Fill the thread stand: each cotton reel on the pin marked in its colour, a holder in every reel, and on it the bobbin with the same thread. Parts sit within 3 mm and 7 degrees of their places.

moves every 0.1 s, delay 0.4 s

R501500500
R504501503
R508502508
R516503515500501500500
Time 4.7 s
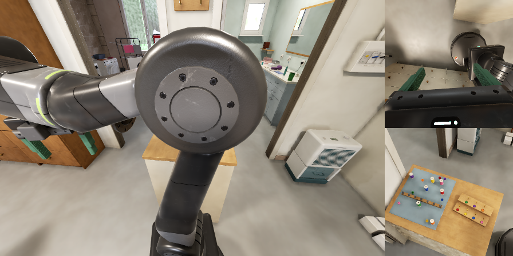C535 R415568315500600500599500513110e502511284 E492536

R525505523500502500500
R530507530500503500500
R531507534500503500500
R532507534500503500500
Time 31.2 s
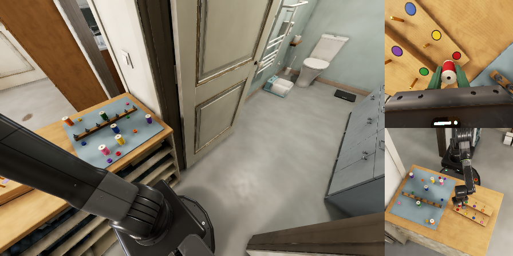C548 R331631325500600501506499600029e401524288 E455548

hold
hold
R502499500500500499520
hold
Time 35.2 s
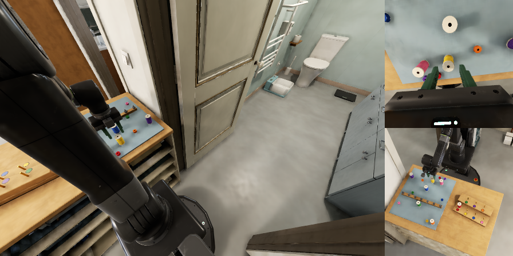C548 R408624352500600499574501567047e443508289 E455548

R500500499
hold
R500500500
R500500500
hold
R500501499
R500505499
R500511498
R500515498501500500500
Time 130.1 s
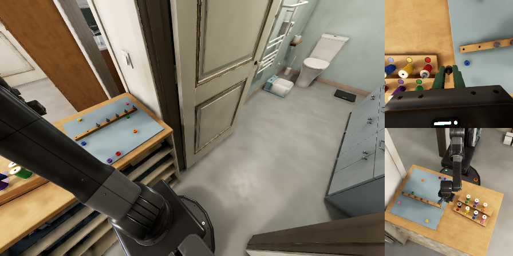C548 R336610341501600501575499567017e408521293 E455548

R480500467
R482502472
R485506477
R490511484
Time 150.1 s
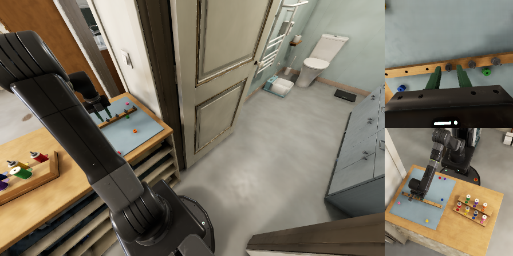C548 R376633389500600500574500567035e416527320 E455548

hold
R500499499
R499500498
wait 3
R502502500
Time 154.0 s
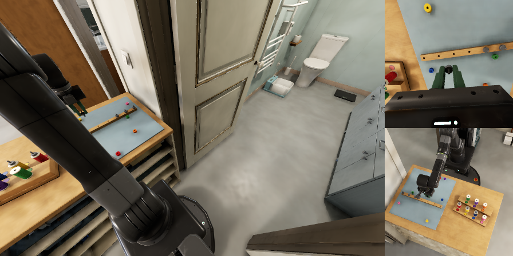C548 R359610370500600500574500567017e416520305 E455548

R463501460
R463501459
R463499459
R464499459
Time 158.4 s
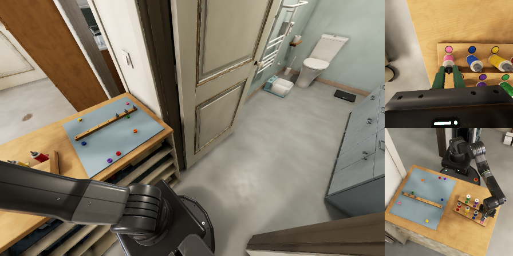C548 R289621293500600500574500567017e378543275 E455548

R501501500
R501501500
hold
R501500500
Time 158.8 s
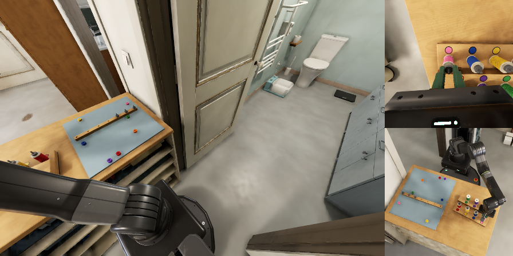C548 R289622293500600500574500567017e377543275 E455548

hold
hold
hold
R502499500500501500518
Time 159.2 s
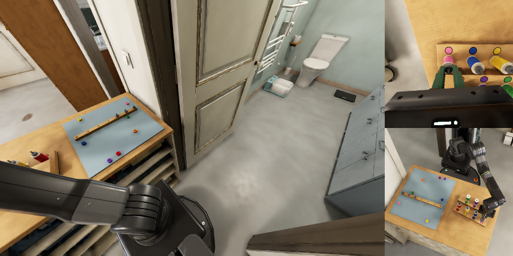C548 R289623293500600500574500567017e377543275 E455548

hold
R501499500500500500500
hold
hold
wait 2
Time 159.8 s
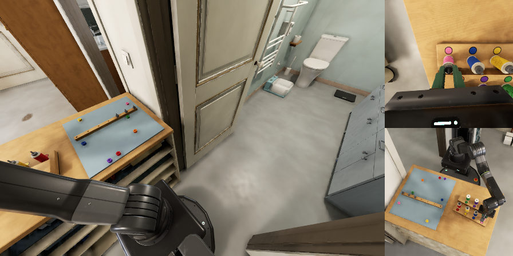C548 R289623293500600500575500567017e377543275 E455548

hold
R502492500
R503485501
R504476503
R508473507
R518479518
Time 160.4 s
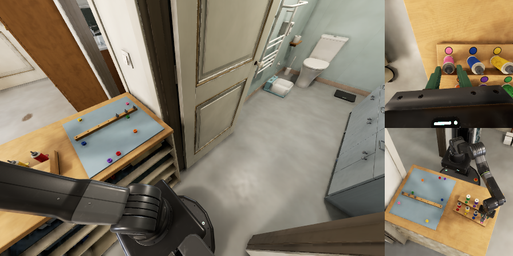C548 R289623293500600500575500567035e377543275 E455548

R529488529
R536495535
R538498534
R537498533
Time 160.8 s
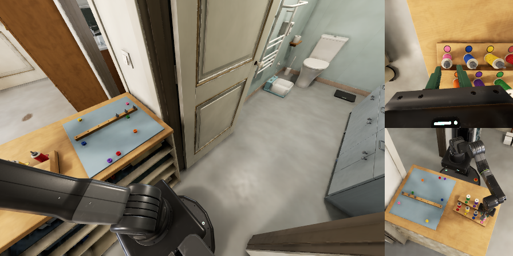C548 R291614296500600500575500567035e382539277 E455548

R535497534
R535498535
R536500536
R536501536
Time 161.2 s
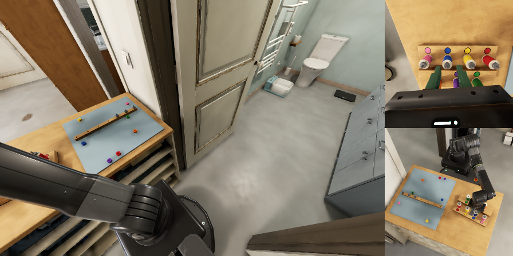C548 R306612310500600500575500567035e392529283 E455548

R536502537
R535502537
R535503538
R535503538
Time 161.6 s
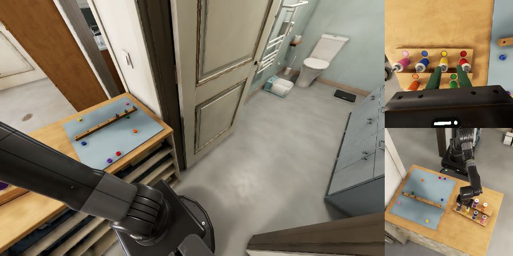C548 R321612325500600500574500567035e401524288 E455548

R536503537
R535503537
R533504538
R533505538
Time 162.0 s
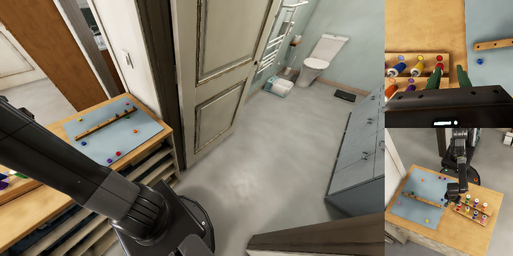C548 R335613342500600500574500567035e408521295 E455548

R533506537
R534505537
R535503538
R536502538
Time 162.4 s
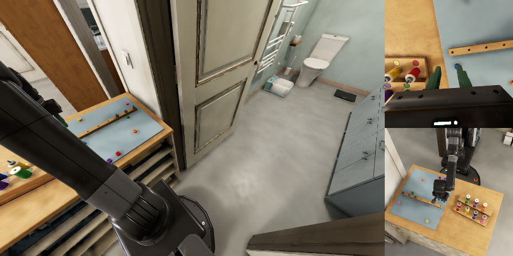C548 R350615358500600499575500567035e413520301 E455548

R535503538
R533505537
R532505536
R529506532
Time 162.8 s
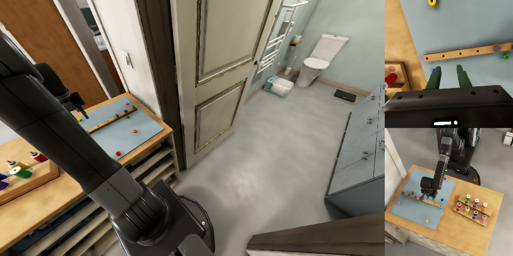C548 R365617374500600499575500567035e417521309 E455548

R525508527
R518515519
R513522512
R507523505
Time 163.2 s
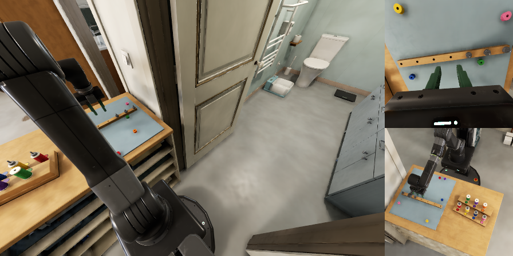C548 R379619390500600499575500567035e420524318 E455548

R503520501
R500514499
R500509498
R500504498
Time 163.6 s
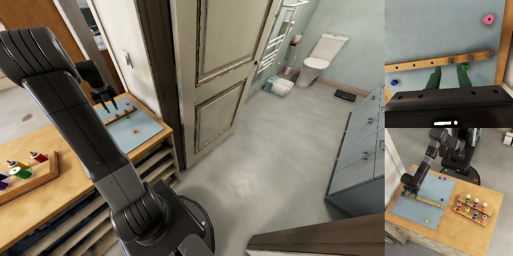C548 R386627398500600499574500567035e420527324 E455548

R500501499
hold
hold
hold
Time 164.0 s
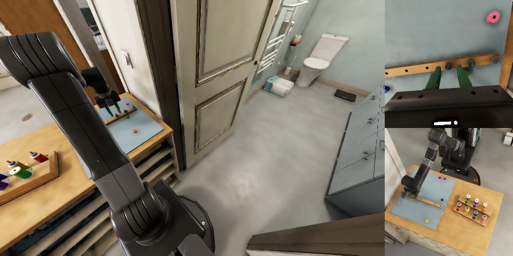C548 R386633398500600500574500567035e419528325 E455548

hold
R500499498
R499499498
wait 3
R501503499
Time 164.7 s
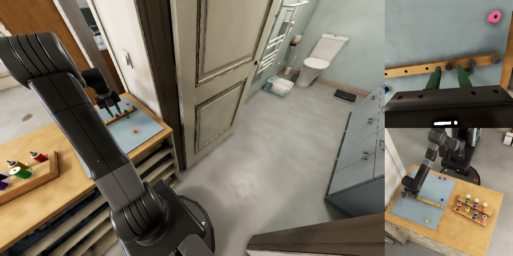C548 R386633398500600500575500567035e419528325 E455548

R502507500
R501508501
R500507501
hold
hold
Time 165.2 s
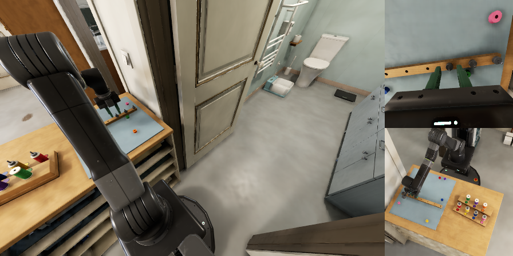C548 R386634398500600500575500567035e419529326 E455548

R501499499500500500465
hold
hold
hold
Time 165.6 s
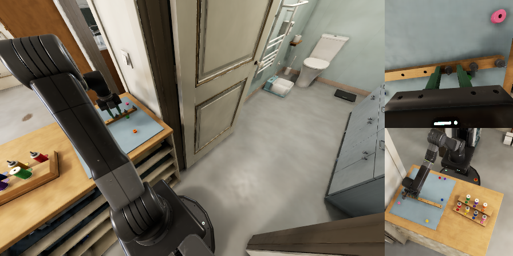C548 R386637398500600500575500567035e418530326 E455548

hold
hold
hold
hold
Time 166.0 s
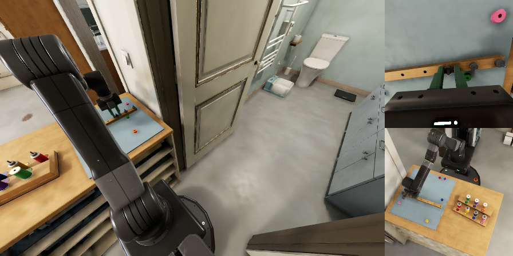C548 R386637398500600500575500567017e418530326 E455548

R501498499
R501496500
R502494500
R502493500
R502491500
R501488500501500500500
R501483499
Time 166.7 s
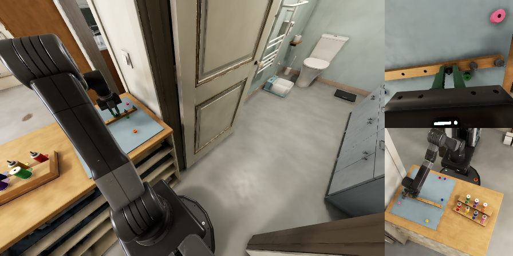C548 R386636398500600499574500567017e419530326 E455548

R500478498
R498471497
R496465495
R490462485
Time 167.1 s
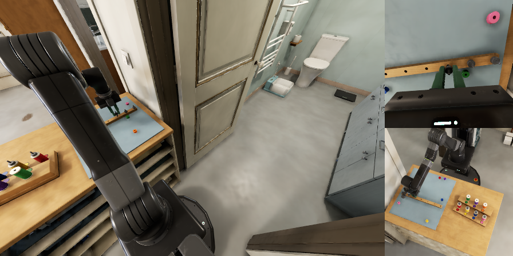C548 R386631398500600500575500567017e420528324 E455548

R484463473
R477473463
R473485459
R470493457
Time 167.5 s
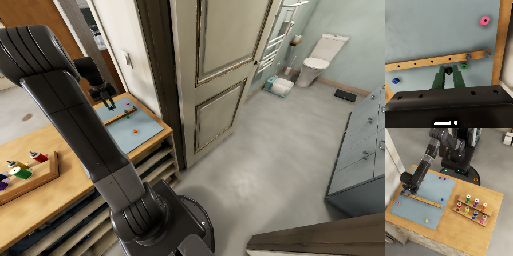C548 R384617395500600500575500567017e422524318 E455548

R469494456
R470495456
R470496456
R470497456
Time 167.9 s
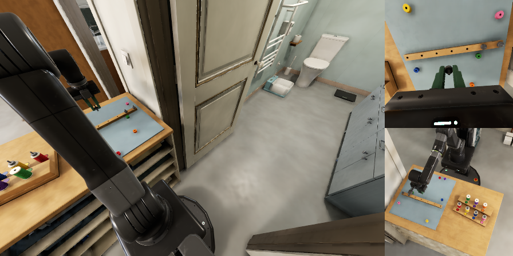C548 R373609379500600501575499567017e422519307 E455548

R471497456
R471496456
R470495455
R470495455
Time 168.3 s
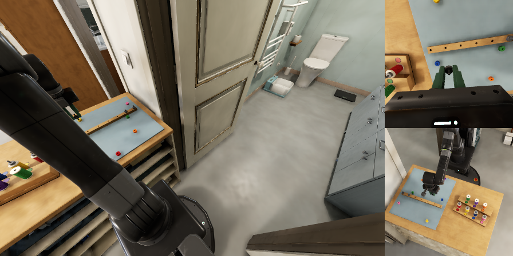C548 R359608360500600501575499567017e420517298 E455548

R471497454
R472499455
R472500456
R472499455
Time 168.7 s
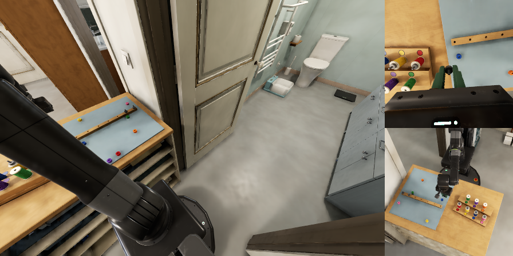C548 R346606341500600501575499567017e417516291 E455548

R472497453
R473496454
R474497456
R474497459
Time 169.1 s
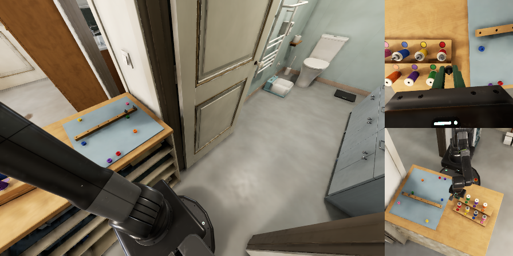C548 R333606322500600501575499567017e412517284 E455548

R474497461499500500500
R476498464
R479500467
R482500471
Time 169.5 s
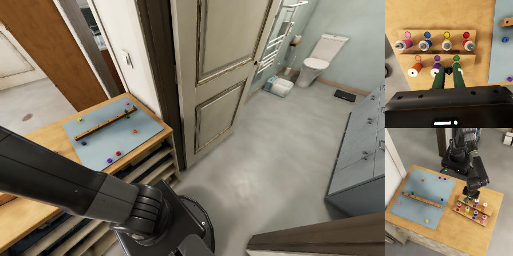C548 R321605303500600501575499567017e406520278 E455548

R485502476
R489507483
R493511489
R497511494
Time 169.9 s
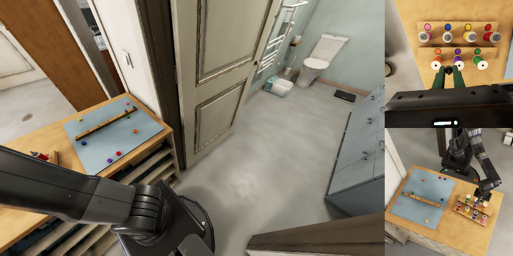C548 R311605288501600500575499567017e399524272 E455548

R500508498
R501504500
hold
hold
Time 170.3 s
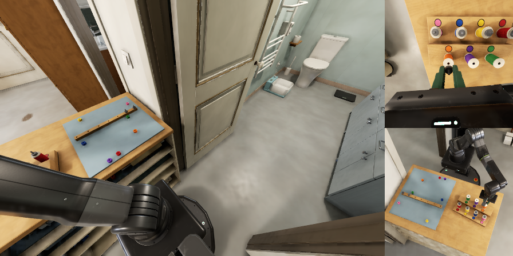C548 R307609283501600500575500567017e395527270 E455548

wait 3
R502499501
hold
R502499501
hold
hold
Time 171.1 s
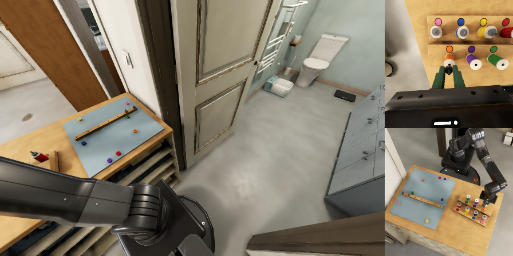C548 R307610283501600500575500567017e395527270 E455548

R502501499
R502503499
R503503499
R503503499
R502503500
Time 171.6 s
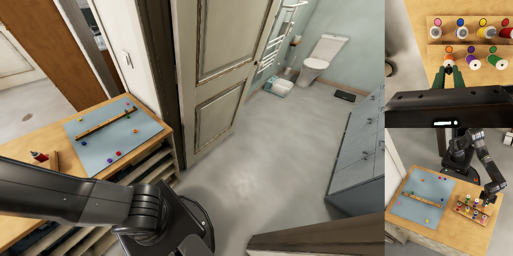C548 R307610283500600500575500567017e395527270 E455548

R501503500
R501502500
R501502500
R502502500
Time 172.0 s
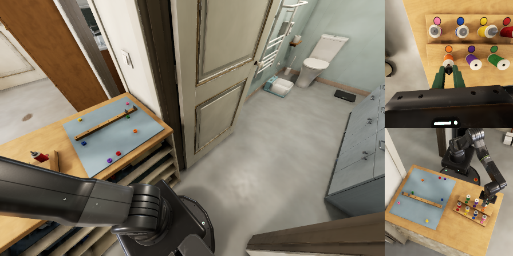C548 R308612283500600500575500567017e395527270 E455548

R502502501
R501502500
R500503500
R501503499
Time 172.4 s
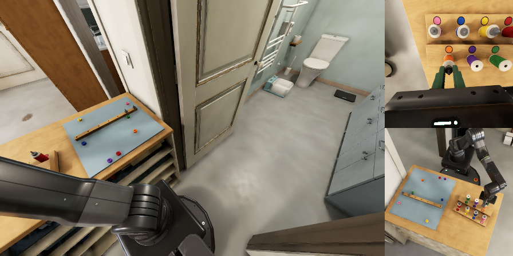C548 R307613283501600500575500567017e395527270 E455548

R501502500
R501502500
R501502501
hold
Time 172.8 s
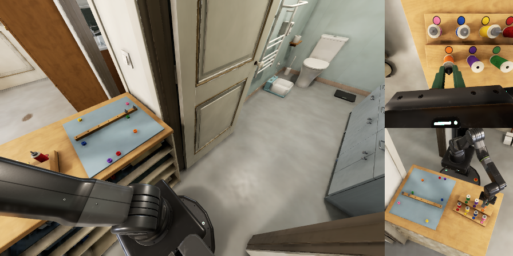C548 R307615283501600500575500567017e394527270 E455548

R501500500
hold
hold
hold
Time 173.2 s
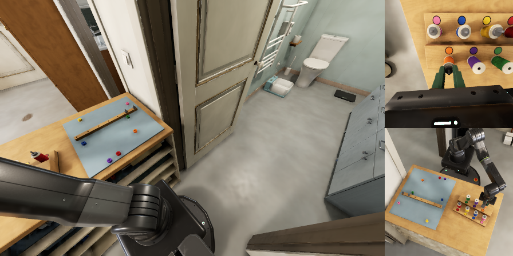C548 R307616283500600500575500567017e394528270 E455548

R501501500500500501517
hold
R501501500500500500500
hold
hold
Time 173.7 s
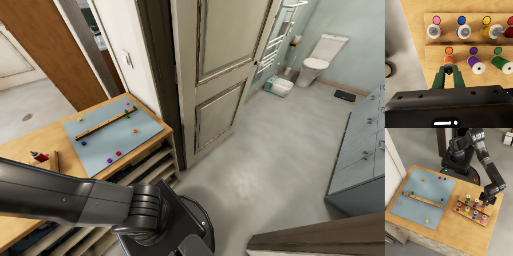C548 R307616283500600500575500567017e394528270 E455548

hold
R502498500
hold
hold
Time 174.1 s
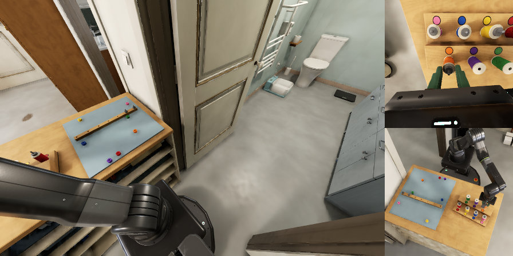C548 R307617283500600500575500567034e394528270 E455548

hold
R502492501
R503484502
R505477505
R509475511
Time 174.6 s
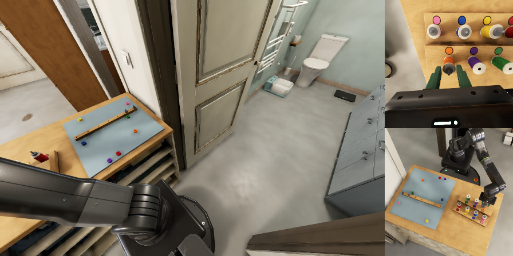C548 R307616283500600500575500567034e394528270 E455548

R519483525
R528493537
R531499541
R530501540
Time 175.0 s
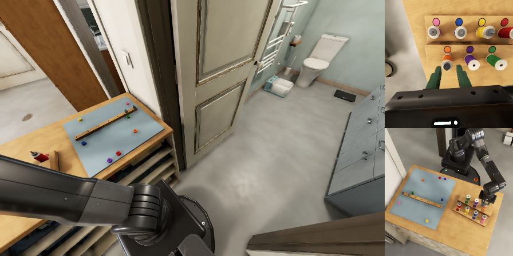C548 R309608285500600500575500567034e397525271 E455548

R529503540
R529505541
R529505541
R529505541
